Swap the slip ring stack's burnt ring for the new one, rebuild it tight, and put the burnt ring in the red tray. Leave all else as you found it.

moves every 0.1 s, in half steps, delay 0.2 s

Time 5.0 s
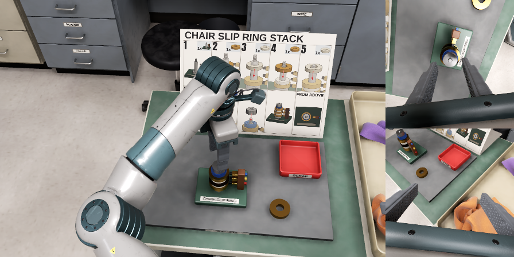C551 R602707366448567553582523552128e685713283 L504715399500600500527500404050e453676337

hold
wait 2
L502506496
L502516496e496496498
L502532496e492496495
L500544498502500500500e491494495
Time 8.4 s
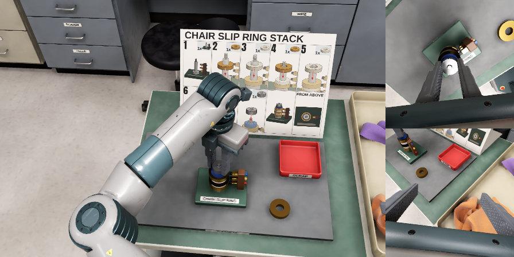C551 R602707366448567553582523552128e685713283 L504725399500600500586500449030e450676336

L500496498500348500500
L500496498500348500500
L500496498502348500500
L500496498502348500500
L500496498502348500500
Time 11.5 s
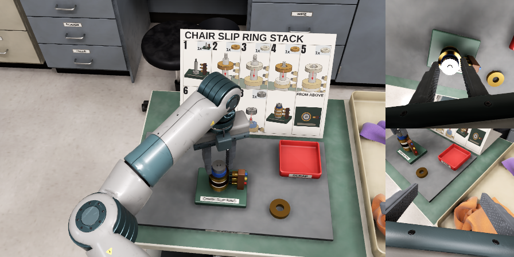C551 R602707366448567553582523552128e685713283 L504725399500600500599500516043e450675336

L502498498500652500500
L502498498500650500500
L502498496500650500500
L500498496500652500500
L500496496500652500500
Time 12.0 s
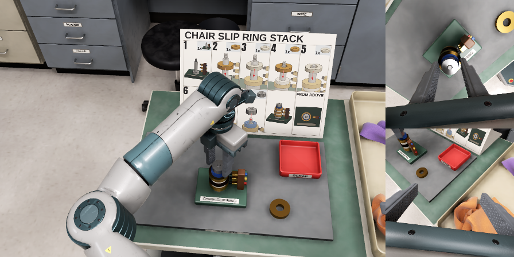C551 R602707366448567553582523552128e685713283 L504725399500600500563500422043e450673336

L502496498500652500500
L502496498500652500500
L502496498500652500500
L502496496500652500500
L502498496500650500500
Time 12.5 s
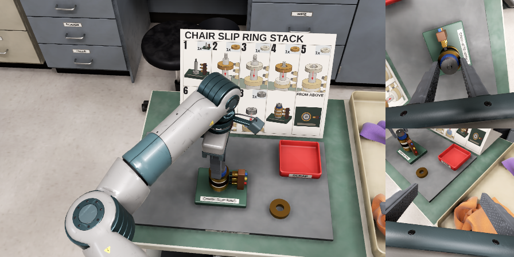C551 R602707366448567553582523552128e685713283 L504725399500600500465500406043e449673335

L502498496500650502500
L500498498500652502500
L500496498500644502500
L500498498500606500500
L502498496500560500500
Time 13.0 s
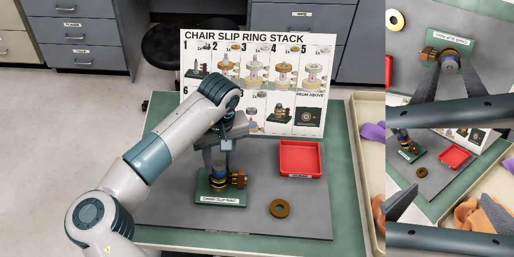C551 R602707366448567553582523552128e685713283 L504725399500600500402500483043e449672335

hold
L500498496500508500476
hold
hold
hold
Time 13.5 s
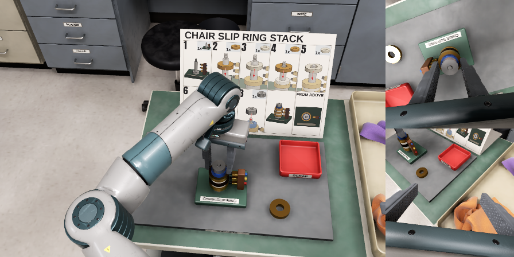C551 R602707366448567553582523552128e685713283 L504725399500600500404500529038e449672335

L500496498500496500500
L500496498500474500500
L502496498500444500500
L502496498500406500500e504496502
L500496498500378500500
L500496498500360500500
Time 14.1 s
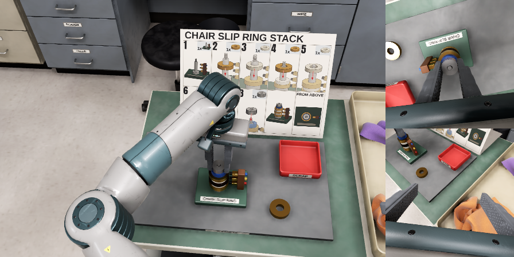C551 R602707366448567553582523552128e685713283 L504725399500600500402500518030e449672335

L500496498500352500500
L500496498500350500500
L500496498500348500500
L500496498502348500500
L500496498502348500500
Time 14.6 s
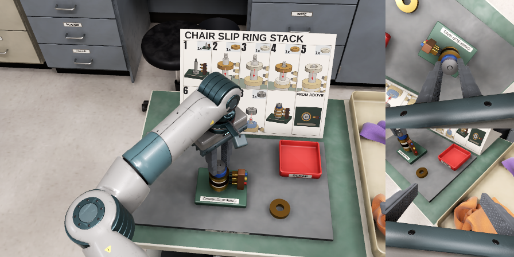C551 R602707366448567553582523552128e685714283 L504725399500600500426500433030e449672335

L500496498502348500500
L500496496502348500500
L500496496502348500500
L500496496502348500500
L500496496502348500500e504498502
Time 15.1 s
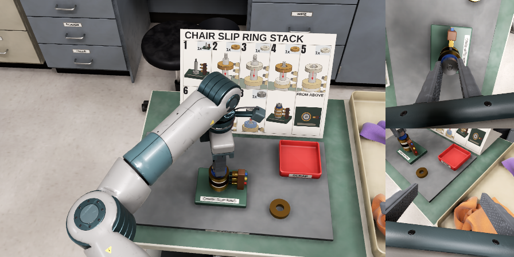C551 R602707366448567553582523552128e685714283 L504725399500600500521500402030e450674336

L500496496502348500500
L500496496502350500500
L500496496502350500500
L500496496502348500500
L500496496502348500500
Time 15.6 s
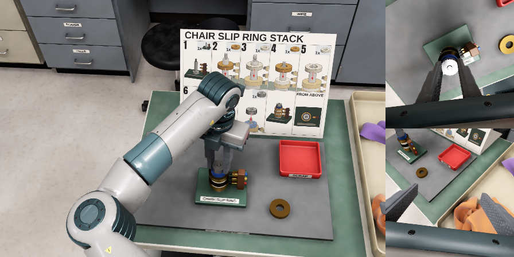C551 R602707366448567553582523552128e685713283 L504725399500600500595500469030e450674336

L500496496502348500500
L500496496500348500500
L500496496500348500500
L500496496500348500500
L502496496500348500500
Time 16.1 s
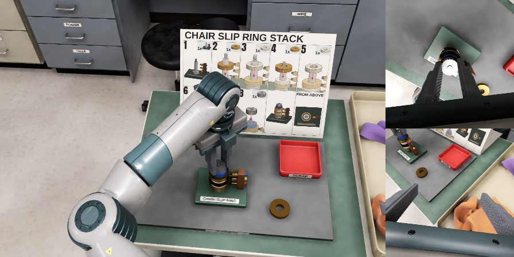C551 R602707366448567553582523552128e685713283 L504724399500600500575500566030e450675336

L502496496500352500500
L502496496500368500500
L502496496500390500500
L500496496500426500500
hold
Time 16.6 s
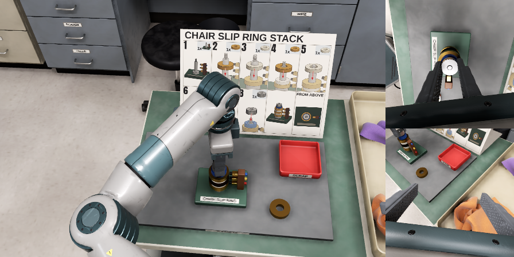C551 R602707366448567553582523552128e685713283 L504724399500600500483500599030e450677336

hold
hold
hold
hold
L502496496500508500514
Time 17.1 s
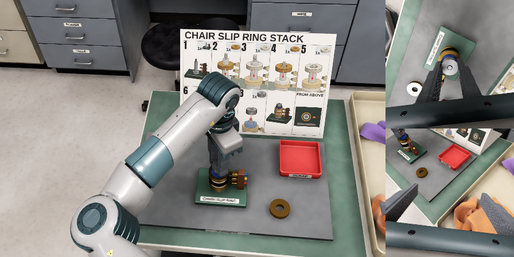C551 R602707366448567553582523552128e685713283 L504724399500600500453500588030e450677336

L502496496500524500513
L502496498500562500500
L502498498500600500500
L500498498500630500500e502488502
L500498498502644500500
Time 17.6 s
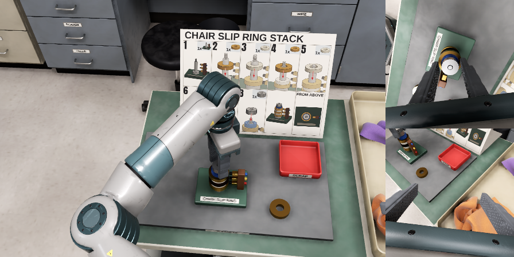C551 R602707366448567553582523552128e685713283 L504724399500600500470500596043e450677336

L500496498502648500500
L500496496500650500500
L502498496500652502500
L502498498500652502500
L502498498500652500500
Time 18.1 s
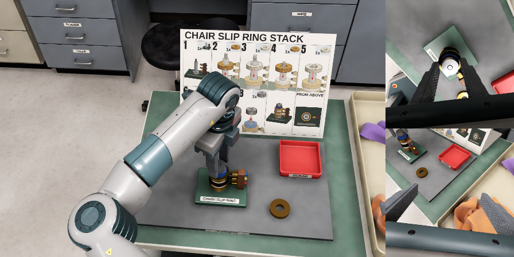C551 R602707366448567553582523552128e685713283 L504724399500600500563500578043e450675336

L500496498500652500500
L500496496500652500500
L500496496500652500500
L502498496500652500500
L502498498500650500500
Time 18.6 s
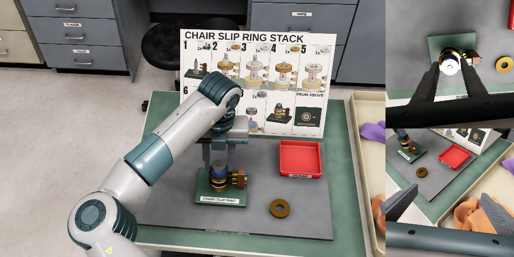C551 R602707366448567553582523552128e685713283 L504724399500600500599500484043e450674336

L502498498500650500500
L500496498500652500500
L500496496500652500500
L500496496500652500500
L500498496500652500500e502490502
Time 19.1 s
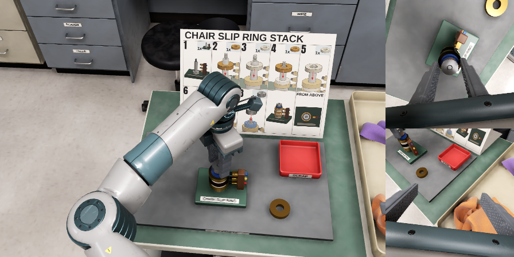C551 R602707366448567553582523552128e685713283 L504724399500600500536500407043e450674336

L502498498500652500500
L502498498500652502500
L502496498500652500500
L502498496500650502500
L500496496500650500500
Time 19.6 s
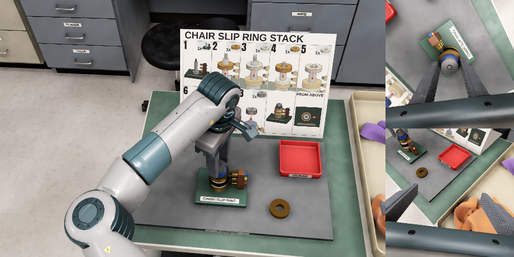C551 R602707366448567553582523552128e685713283 L504724399500600500438500422043e449672335

L500496496500652500500
L500496498500644500500
L502498498500606502500
hold
hold
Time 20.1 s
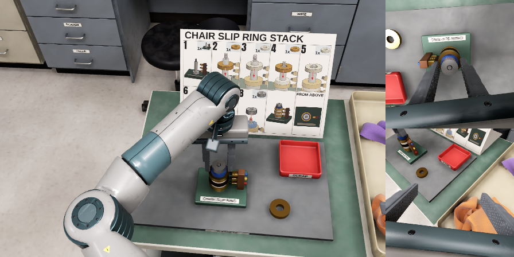C551 R602707366448567553582523552128e685713283 L504724399500600500401500512043e449672335

L500496496500508500476
L500496496
hold
hold
L500496498500496500500
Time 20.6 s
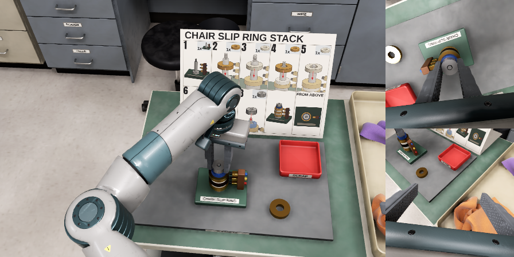C551 R602707366448567553582523552128e685713283 L504724399500600500404500529030e449672335

L500496498500474500500
L500496498500444500500
L500496498500406500500
L500496498502378500500
L500496498502360500500e504498502
L500496498502352500500
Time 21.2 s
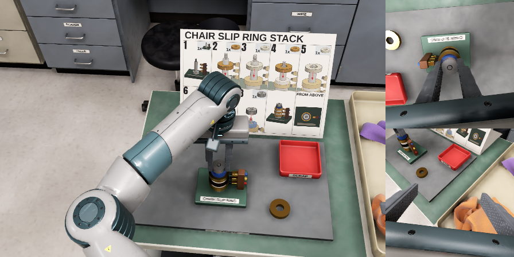C551 R602707366448567553582523552128e685713283 L504724399500600500400500496030e449672336

L500496498502350500500
L500496498502348500500
L500496498502348500500
L500496496502348500500
L500496496502348500500
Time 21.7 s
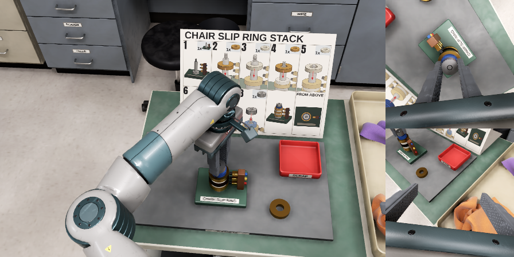C551 R602707366448567553582523552128e685713283 L504724399500600500450500413030e449672336

L500496496502348500500
L500496496502348500500
L500496496502348500500
L500496496502348500500
L500496496502350502500
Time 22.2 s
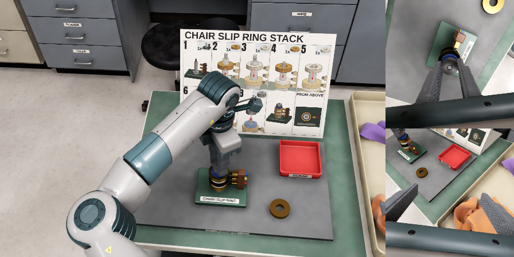C551 R602707366448567553582523552128e685713283 L504724399500600500550500413030e450674336

L500496496502350502500e508502505
L500496496500348500500
L500496496500348500500
L500496496500348500500
L500496496500348502500
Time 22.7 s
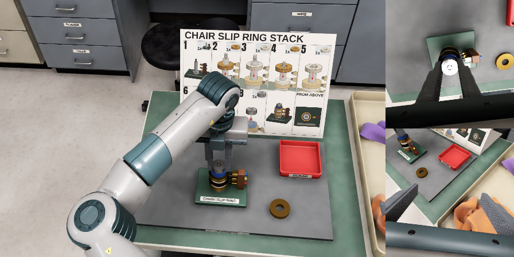C551 R602707366448567553582523552128e685713283 L504724399500600500600500499030e450674336

L500496496500348500500
L500496496500348500500
L500496496500348500500e508502505
L500496496500348500500
L500496496500352500500
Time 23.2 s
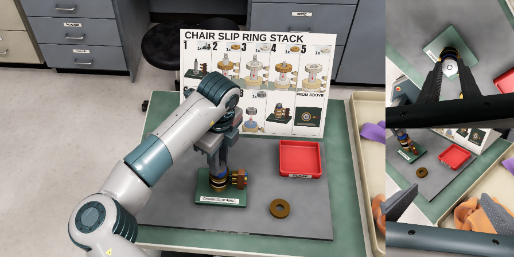C551 R602707366448567553582523552128e685713283 L504724399500600500551500586030e450676336

L500496496500368500500
L500496496500390500500
L502496496500426500500
hold
hold
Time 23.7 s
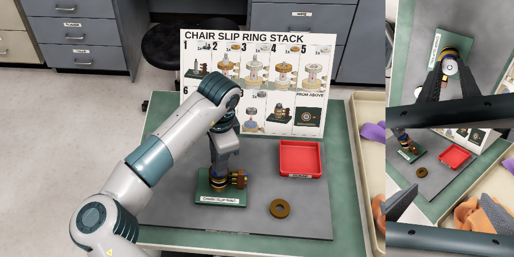C551 R602707366448567553582523552128e685713283 L504724399500600500463500593030e450676336

hold
hold
hold
L500496496500508500514
L500496496500522500513
L500496498500562500500
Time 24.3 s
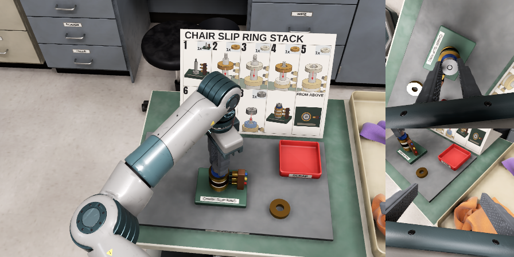C551 R602707366448567553582523552128e685713283 L504724399500600500453500588030e450677336

L500498498500600500500
L500498498500630500500
L502498498500644500500
L502496498500650500500
L502496498500650500500
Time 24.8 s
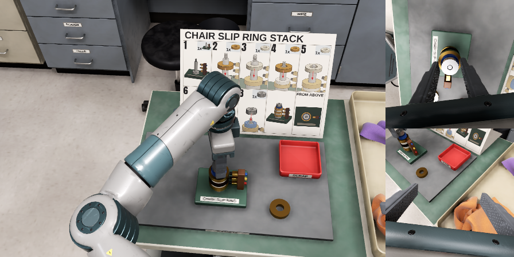C551 R602707366448567553582523552128e685713283 L504724399500600500496500600043e450676336

L500498496500652500500
L500498496500652500500
L500498496502652500500e498490500
L500496496502652500500
L502496498502650500500
